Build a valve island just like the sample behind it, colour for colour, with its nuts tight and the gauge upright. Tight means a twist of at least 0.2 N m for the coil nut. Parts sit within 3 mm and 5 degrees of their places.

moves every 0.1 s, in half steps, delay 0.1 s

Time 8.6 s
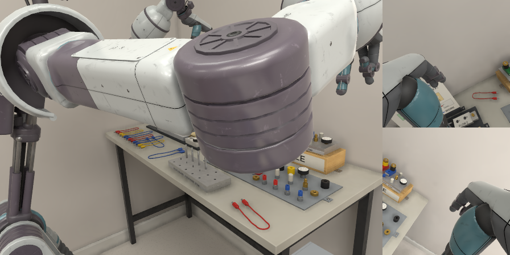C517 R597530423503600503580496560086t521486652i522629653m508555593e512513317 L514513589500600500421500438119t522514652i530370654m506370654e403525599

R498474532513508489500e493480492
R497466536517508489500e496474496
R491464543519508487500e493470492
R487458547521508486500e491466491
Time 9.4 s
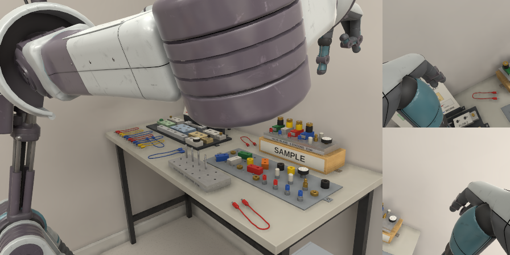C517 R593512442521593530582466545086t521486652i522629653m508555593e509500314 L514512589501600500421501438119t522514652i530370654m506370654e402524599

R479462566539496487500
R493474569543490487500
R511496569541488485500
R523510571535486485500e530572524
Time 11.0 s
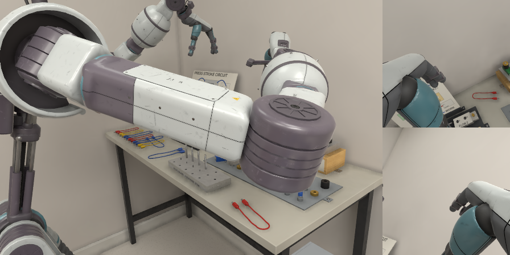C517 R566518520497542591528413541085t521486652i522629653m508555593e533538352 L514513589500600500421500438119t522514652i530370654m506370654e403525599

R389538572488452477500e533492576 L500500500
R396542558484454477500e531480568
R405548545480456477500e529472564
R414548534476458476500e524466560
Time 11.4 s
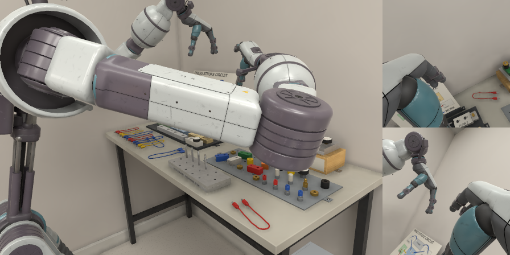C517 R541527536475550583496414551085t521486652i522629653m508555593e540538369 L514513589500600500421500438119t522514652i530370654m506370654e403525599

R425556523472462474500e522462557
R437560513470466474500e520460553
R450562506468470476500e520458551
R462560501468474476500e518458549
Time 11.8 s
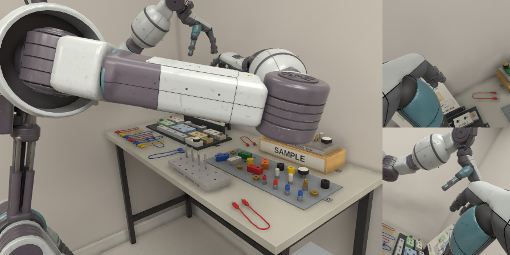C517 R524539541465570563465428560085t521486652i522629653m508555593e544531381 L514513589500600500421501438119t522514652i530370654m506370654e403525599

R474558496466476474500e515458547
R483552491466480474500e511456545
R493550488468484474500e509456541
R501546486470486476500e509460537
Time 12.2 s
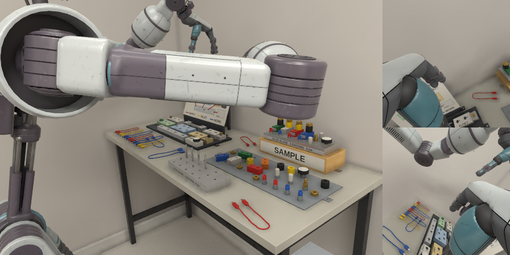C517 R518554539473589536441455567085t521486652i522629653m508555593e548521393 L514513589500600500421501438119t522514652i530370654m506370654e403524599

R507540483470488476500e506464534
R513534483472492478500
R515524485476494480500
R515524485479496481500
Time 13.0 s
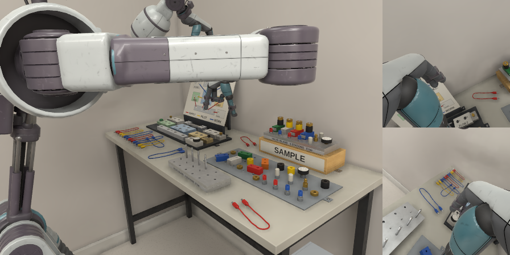C517 R524567531496600504428494569085t521486652i522629653m508555593e549510402 L514513589501600500421501438119t522514652i530370654m506370654e403525599

R506504498496500494500
R502502498
hold
hold
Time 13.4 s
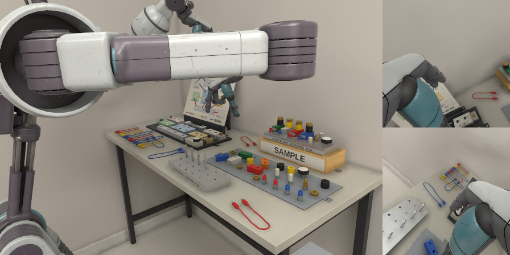C517 R525568530500600500428500569085t521486652i522629653m508555593e549509403 L514513589500600500421501438119t522514652i530370654m506370654e403525599

hold
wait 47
R502502502i500498501
R513512507t500503501i500489502
R525526518t500507501i500486502
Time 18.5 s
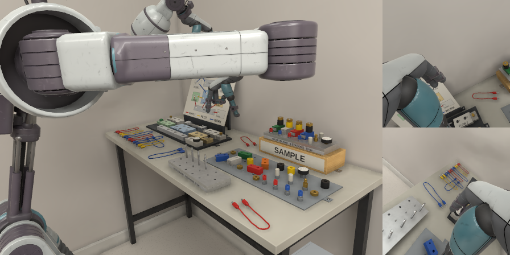C517 R526568530500600500427500569085t521486652i522628653m508555593e549509403 L514513589501600500421501438119t522514652i530370654m506370654e403525599

R549550535t500510501i500486501
R572572551t500511501i500489500
R585594562t500510500i500489500
R587606566t500510500i500489500
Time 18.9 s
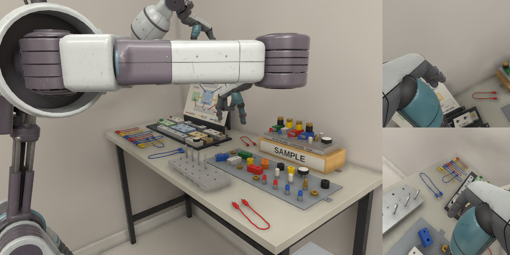C517 R540583541499600500427499569061t522500654i522608655m508555593e548517415 L514513589500600500421501438119t522514652i530370654m506370654e403525599

R574610553500500498500t500511500i500496500
R553608538t500511500i500497500
R527598518t500503500i500495500
R508582505t501515499i502480498m501500497
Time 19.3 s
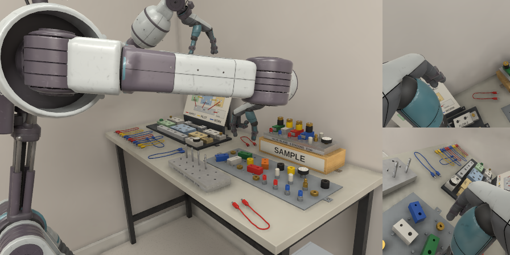C517 R551603549498600500427499569047t522511653i522602655m508555593e545527428 L514513589500600500421501438119t522514652i530370654m506370654e403525599

R502556500t499500500i499500500m501500500
R500536500t499501500i499506500m500500501
R500518500500500498500
hold
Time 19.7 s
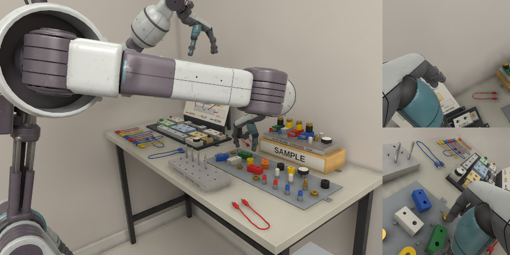C517 R552615549500600500427500569043t521514653i521600655m508555593e543534431 L514513589501600500421501438119t522514652i530370654m506370654e403525599

hold
R500500500
hold
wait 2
R502506502
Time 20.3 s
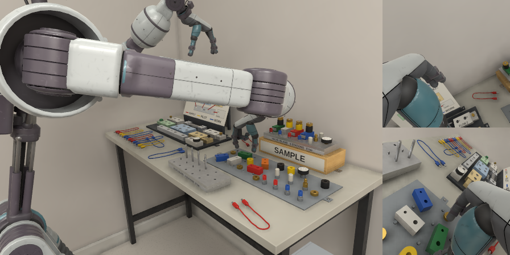C517 R552615549500600500427500569043t521514653i521601655m508555593e543534431 L514513589500600500421501438119t522514652i530370654m506370654e403525599

R502514504
R500522502
R500524502
R500522500
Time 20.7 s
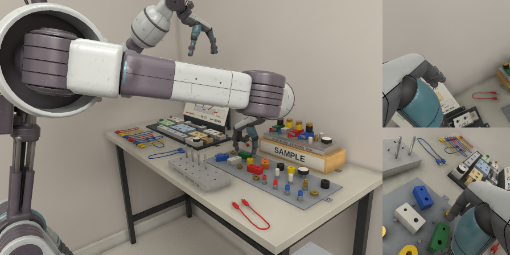C517 R552618550500600500427500569043t521514653i521601655m508555593e542536432 L514513589500600500421501438119t522514652i530370654m506370654e403525599

R500516500
hold
R500502500
hold
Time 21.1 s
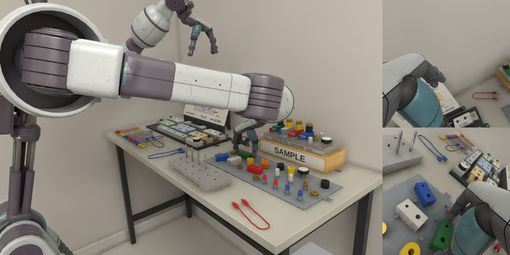C517 R552621550500600500427500569043t521514653i521601655m508555593e541538432 L514513589501600500421501438119t522514652i530370654m506370654e403525599

hold
Rt500504500i500496500
Rt500505500i500495500
Ri500495500
Rt500504500i500495500
Rt500504500i500495500
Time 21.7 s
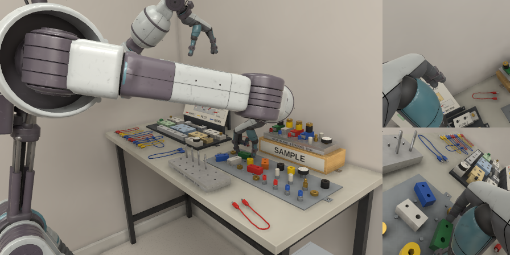C517 R552621550500600500427500569037t521518653i521597655m508555593e541538432 L514513589500600500421501438119t522514652i530370654m506370654e403525599

Rt500499500i500499500
Rt501507499i501493499m500500498
Rt502515498i502485498m500499496
Rt502522496i503479496
Rm500500496
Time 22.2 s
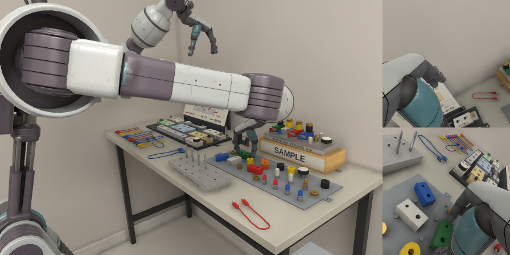C517 R552621550500600500427500569034t521520653i522594654m508554591e541538432 L514513589500600500421501438119t522514652i530370654m506370654e403525599

R500492500t501522496i503478496m500500496
R500478500m500500496
R490454501500494500500m500500496
R472428498500486500500m500500496
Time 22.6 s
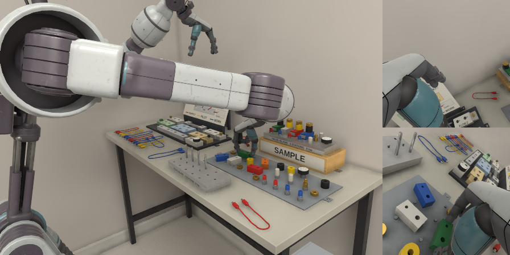C517 R552619550500600500427500569032t521521653i522593654m508554586e542537432 L514513589500600500421501438119t522514652i530370654m506370654e403525599

R448414498500472500500
R419414496500456500500m500500496
R395432495498442502500
R383458494498436502500
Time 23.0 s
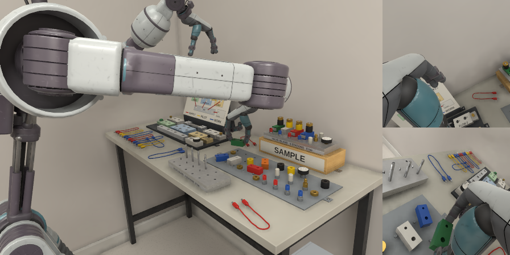C517 R542603549501600501415500553032t521521653i522593654m508554582e544529431 L514513589500600500421501438119t522514652i530370654m506370654e403525599

R377482495498432502500m500502498e489488549
R377496493496432502500
R377500493496432502500
R377500493498432500500
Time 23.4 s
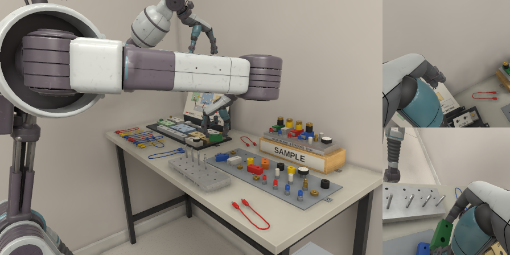C517 R517597547500600501400500508033t521521653i522593654m508556578e542526440 L514513589500600500421500438119t522514652i530370654m506370654e403525599

R381500492498434500500
R389498494498440502500
R414500496498452502500
R442502496498468500500
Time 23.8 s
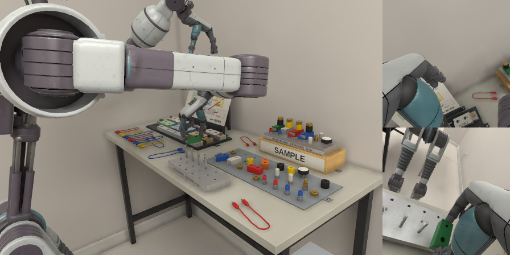C517 R492597546500600501408501462033t521521653i522593654m508556578e537527453 L514513589500600500421501438119t522514652i530370654m506370654e403525599

R470502498498482500500
R488500499
hold
hold
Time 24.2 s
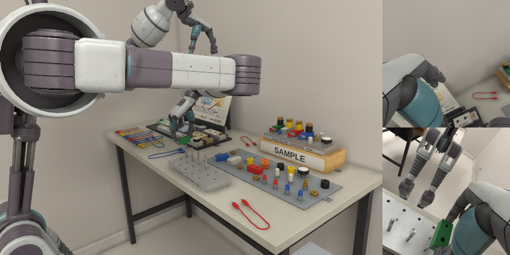C517 R484597545500600500415500448033t521521653i522593654m508556578e534527458 L514513589500600500421501438119t522514652i530370654m506370654e403525599

R498502500
hold
R500500500
hold
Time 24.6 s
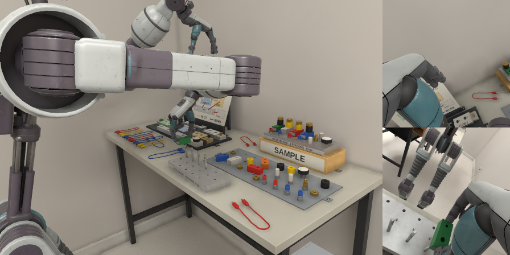C517 R484597545500600500415500448033t521521653i522593654m508556578e534527458 L514513589501600500421501438119t522514652i530370654m506370654e403525599

hold
R500504498
R500506496500502502500
R500508496
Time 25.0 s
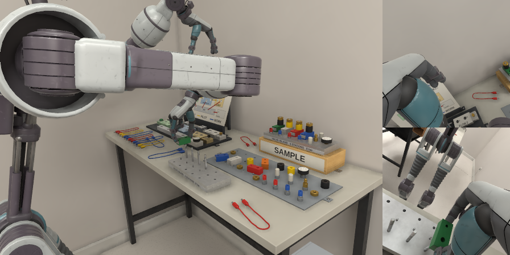C517 R484598545500600500415500448033t521521653i522593654m508556578e534527458 L514513589501600500421501438119t522514652i530370654m506370654e403525599

R502506500500500500500
R500506500
R498508500
R498510500
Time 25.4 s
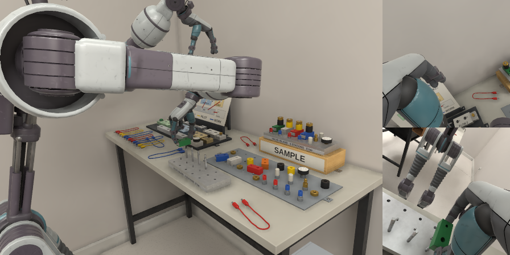C517 R484599545499600500415500448033t521521653i522593654m508556578e534528458 L514513589501600500421501438119t522514652i530370654m506370654e403525599

R498510500
R500514500
R500520500
R500524500
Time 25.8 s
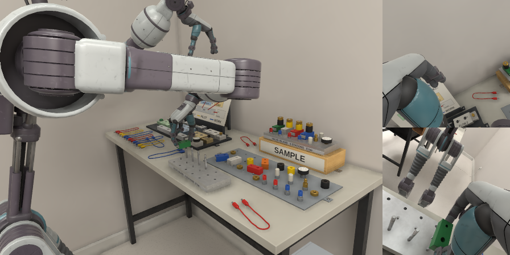C517 R484602545499600500415500448033t521521653i522593654m508556578e534529458 L514513589501600500421501438119t522514652i530370654m506370654e403525599

R500528500
R500530500
R500530500
R500526500
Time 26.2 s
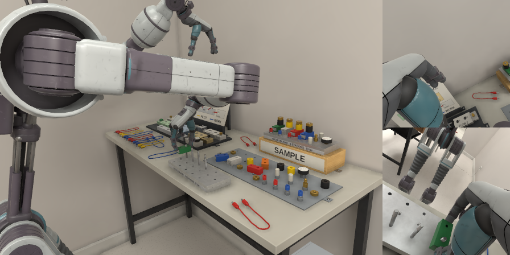C517 R484608545499600500414499448033t521521653i522593654m508556578e533532458 L514513589500600500421501438119t522514652i530370654m506370654e403525599

R500524500
R500520500
R500516500
R500510500
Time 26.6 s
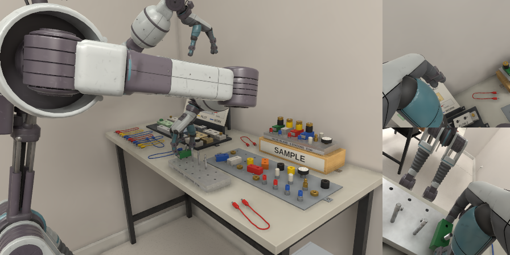C517 R484613545499600500415499448033t521521653i522594654m508556578e532535459 L514513589500600500421501438119t522514652i530370654m506370654e403525599

R500508500
R500508500
R500506500
R500504500
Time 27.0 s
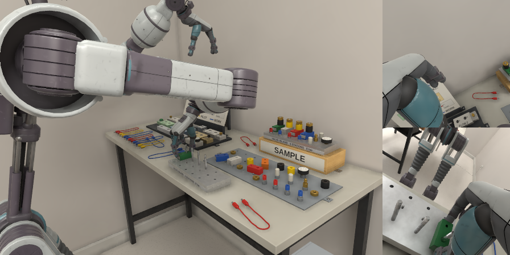C517 R484615545499600500414500448033t521521653i522594654m508556578e532536459 L514513589501600500421501438119t522514652i530370654m506370654e403525599

hold
hold
Rt503522496
Rt502516498i502484498
Rt501506499i501494499
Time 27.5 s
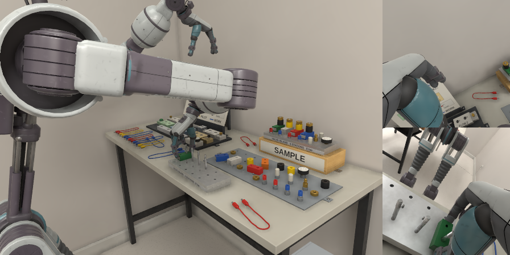C517 R484615545499600500414500448033t521521653i522594654m508556578e532536459 L514513589501600500421501438119t522514652i530370654m506370654e403525599

Rt499500500i500501500
R500498498t500499500
Rt500499500
Rt500499500i500501500
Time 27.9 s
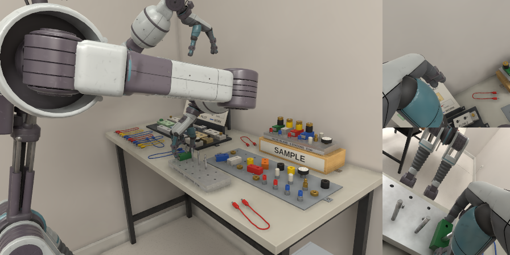C517 R484615545499600500414500448036t521519653i522596655m508556578e532536459 L514513589500600500421501438119t522514652i530370654m506370654e403525599

Rt500497500i500502500
Rt500495500i500506500m500499504
Ri500505500m500499507
Rt501498500i500503500m500500507
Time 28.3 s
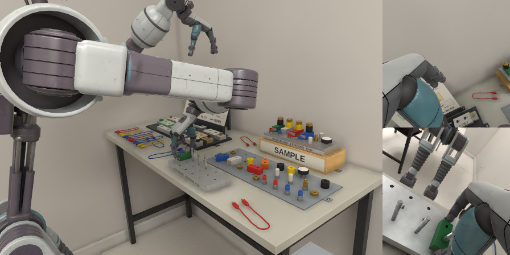C517 R484615544499600500414500448042t521516653i522600655m508555580e532536459 L514513589501600500421501438119t522514652i530370654m506370654e403525599

Rm500500508
Rm500500507
R500496500m500499506
R500484500
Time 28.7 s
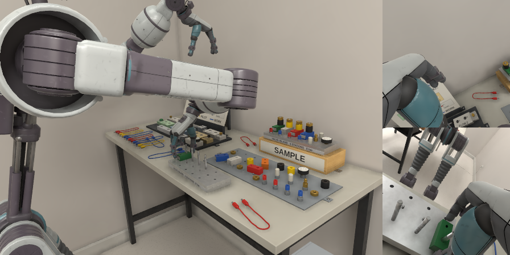C517 R484615544499600500414500448043t522515653i522601655m508555591e532536459 L514513589500600500421501438119t522514652i530370654m506370654e403525599

R502468502
R510444499m500500501
R524426496
R552436492
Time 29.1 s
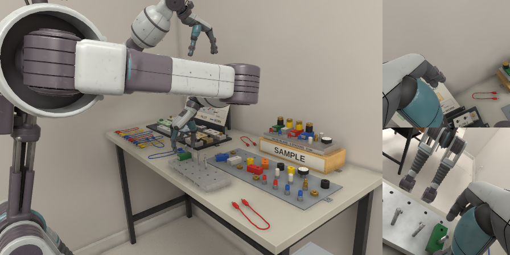C517 R485606544500600500414500448043t522515653i522601655m508554593e533533458 L514513589501600500421501438119t522514652i530370654m506370654e403525599

R579460488
R605484484
R621500483
R627520483
